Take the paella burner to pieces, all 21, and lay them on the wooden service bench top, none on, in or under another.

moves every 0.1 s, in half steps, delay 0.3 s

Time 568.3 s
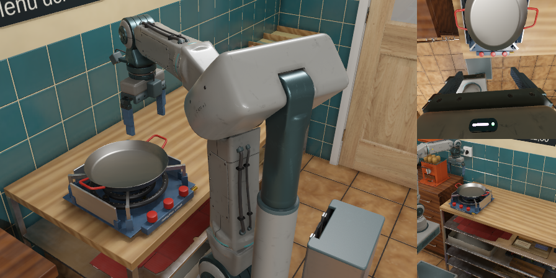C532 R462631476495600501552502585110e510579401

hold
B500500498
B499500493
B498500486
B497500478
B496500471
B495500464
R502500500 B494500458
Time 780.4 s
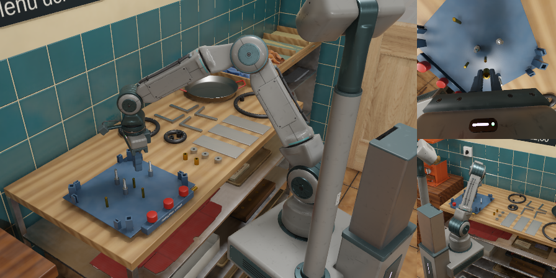C532 R449689511496600496460502592015e535594509

R611520555500514498500
R609524555500514500500
R605532554500514500500
R601542552500514498500
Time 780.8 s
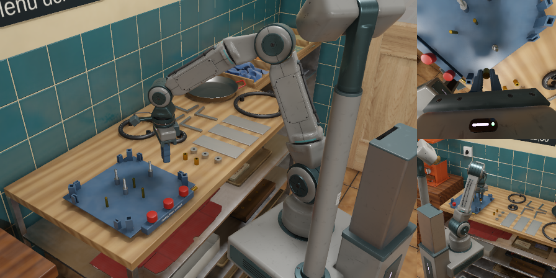C532 R473691523495600497468502595015e550587504

R584552544500510498500
R563556534500506500500e511506527
R536554520e501510534
R514546505e489512531
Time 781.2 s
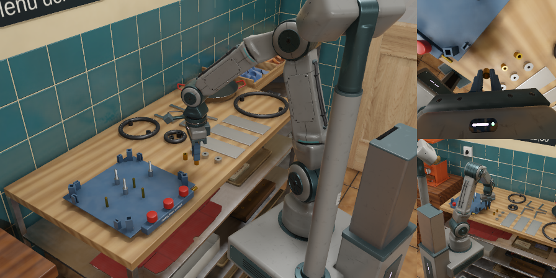C532 R495699535495600497479502598015e558584503

R500526498e490508517
R498508498500500500514
hold
hold
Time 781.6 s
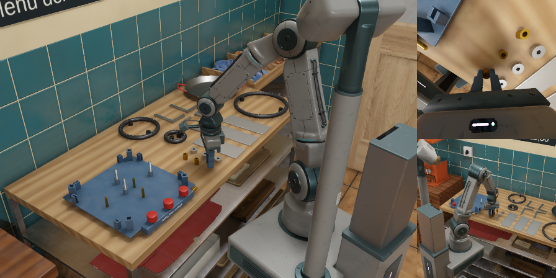C532 R502709538495600497480502598015e558586509

hold
hold
hold
R500476500
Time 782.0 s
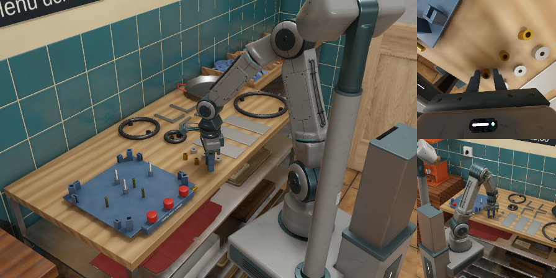C532 R502710538495600497480502598029e557587509

R498454498
R493448485
R485454466500498500515
R470460439500494500500
R460468416500490498500
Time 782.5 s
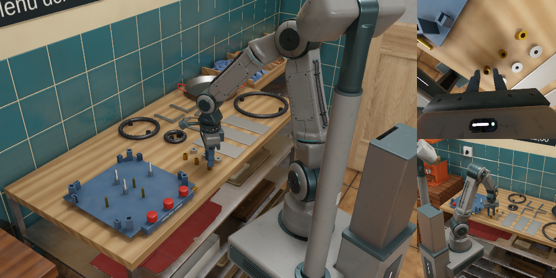C532 R501702537495600497480502598029e560584503

R455476401500488498500
R454480397500488500500
R456486397500490500500
R455492403500490500500
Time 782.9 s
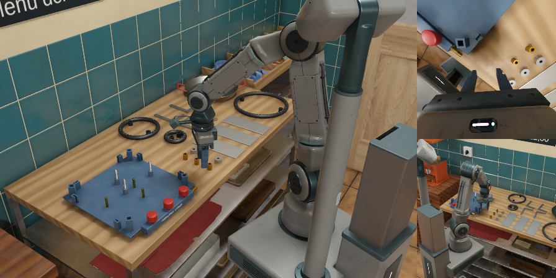C532 R493695520496600497474502596044e560582494

R462496418
R472498439498496502500
R485498466
R495500489
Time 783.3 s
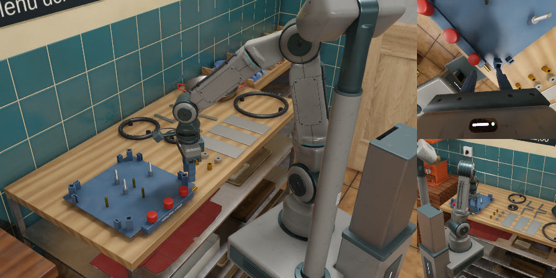C532 R484693499496600498467501595044e556582490

hold
hold
R500520502
R500540502
R500544502
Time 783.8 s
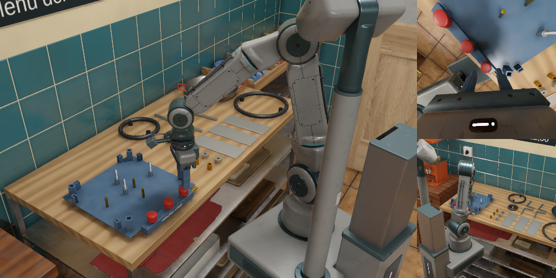C532 R482693495496600497466502594044e555582490

R500536500
R500520500
R500506500
hold
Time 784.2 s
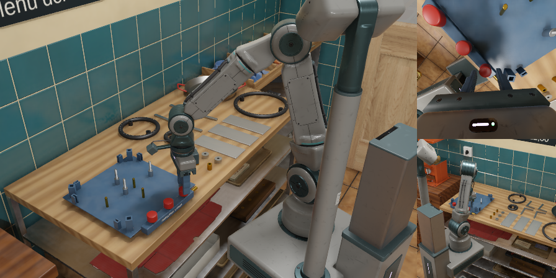C532 R482700495496600496466502594044e550584495

R500498500500500500477
hold
R500500500
hold
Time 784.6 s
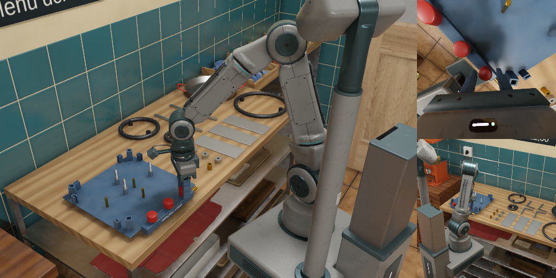C532 R482702495496600497466502594044e550584496

hold
hold
R500478502
R502456504
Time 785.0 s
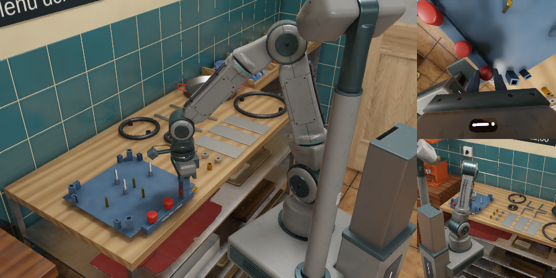C532 R482702494496600496466502594028e550584496

R499448514
R495458530500502500500
R486474557500506498500
R480488582500508500500
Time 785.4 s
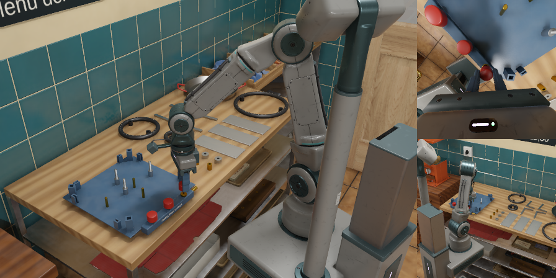C532 R482694496495600497466502594028e554582492

R474504602500508500500
R473518612500510500500e473528574
R475532612502512500500e470534579
R478542604502510500500e469536573
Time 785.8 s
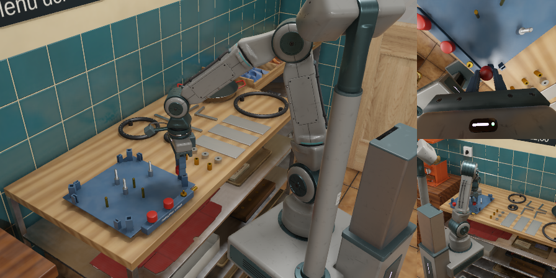C532 R479691509496600496471502596028e554583495

R482552587502508500500
R484560565500506500500
R489558535
R495548512502502502500
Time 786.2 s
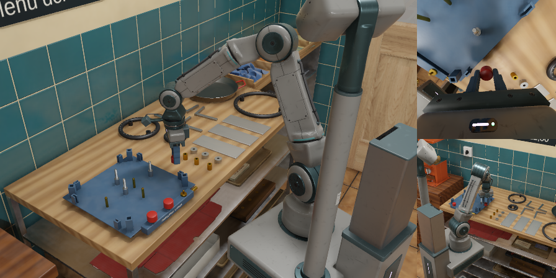C532 R473700535496600497479502598028e545592515

R500528500
R500508498500500500515
R500500498500500500513
hold
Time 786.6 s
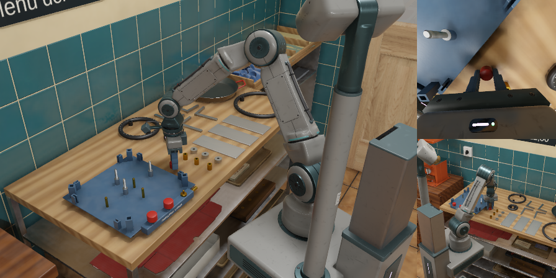C532 R472710540495600497480502598028e541597521

R500500500
hold
hold
hold
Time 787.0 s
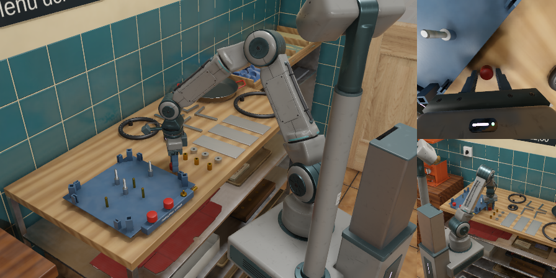C532 R472710540495600497480502598041e541597521

R498470500
R498440498
R499418488500498500500
R500416476
R501428452500496500500
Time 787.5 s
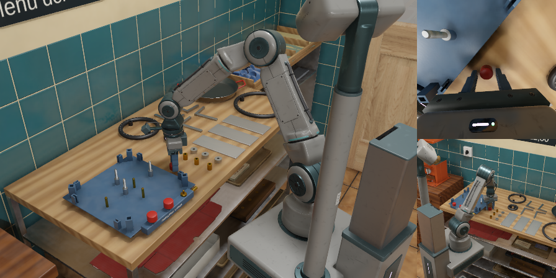C532 R471706540495600497481502598041e543595519

R503446428500494500500
R500466401500492500500
R499482383498490500500
R500500375498490498500
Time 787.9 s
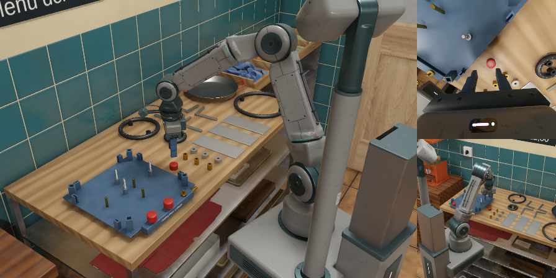C532 R471691534495600498479501598041e547590511

R502514376500492500500
R502524380500492500500
R501524386500492500500
R499522405
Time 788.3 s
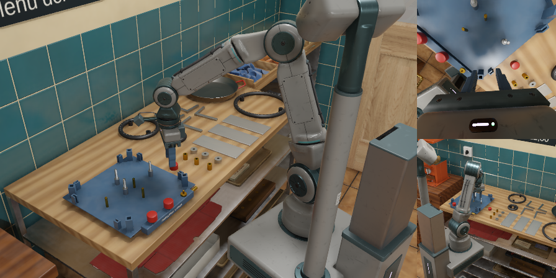C532 R471687510496600497472502596041e550585500

R499518428498498500500
R500510462
R499504488
hold
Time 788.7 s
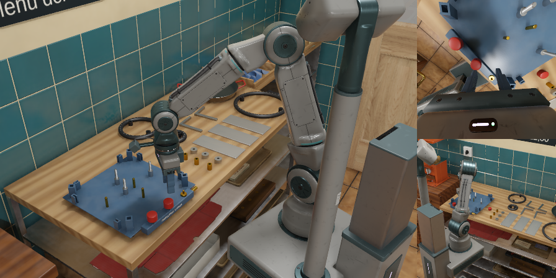C532 R471692483496600497467501594041e545585493

hold
R500518502500500500505
R500536500
R500542500500498500497
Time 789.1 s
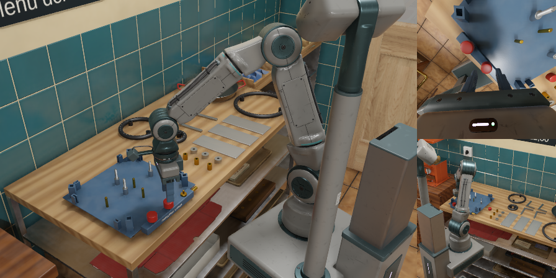C532 R471693480496600497467502594041e545585493

R500534500
R500520500
hold
hold
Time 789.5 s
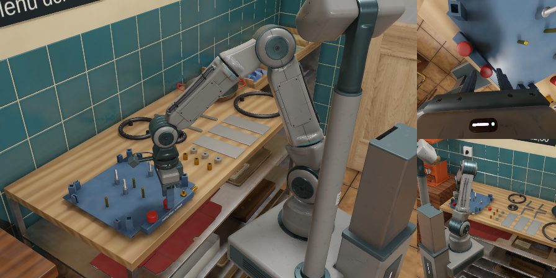C532 R471699480496600497467502594043e541587495

R502500498500500500477
hold
R500500500
hold
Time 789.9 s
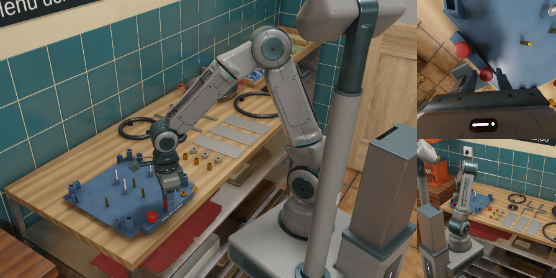C532 R471702480496600497466502594030e540588496

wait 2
R500476500
R502450502
R506436519500502500500
R508438541
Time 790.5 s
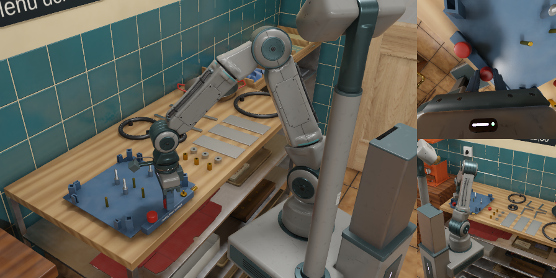C532 R471702480496600497466502594028e540588496

R513442570500504500500
R519446594500506500500
R523456611500508500500
R525470619500508498500
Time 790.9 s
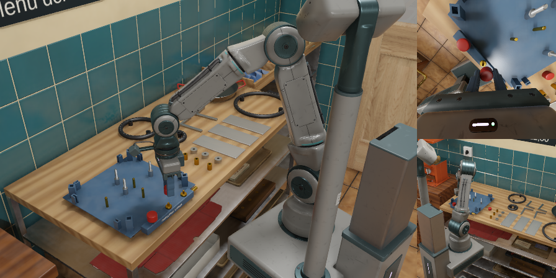C532 R472690484496600497467502594028e548584492

R523496617500508498500
R522524607500508500500e500510546
R519552590502508500500
R519574570502508500500
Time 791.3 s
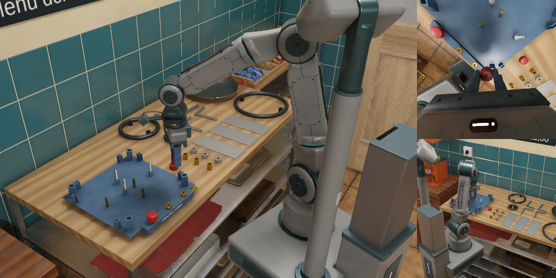C532 R477680511496600496473502596028e556582494

R511592547502506500500
R507602529500504500500
R503588514
R500564504
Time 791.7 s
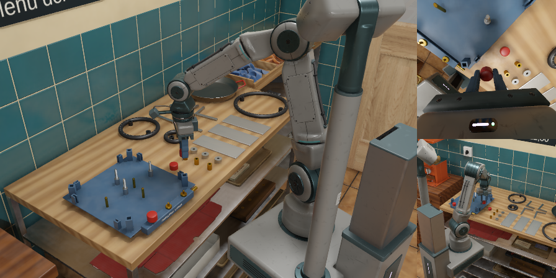C532 R482693529496600497479502598028e552587506

R500532498
R500510500502502500514
R500500500502500500513
R500500500500500500500
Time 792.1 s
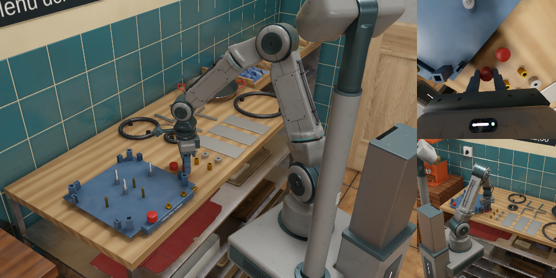C532 R482709532496600497480502598028e547591514

hold
hold
hold
R500468500
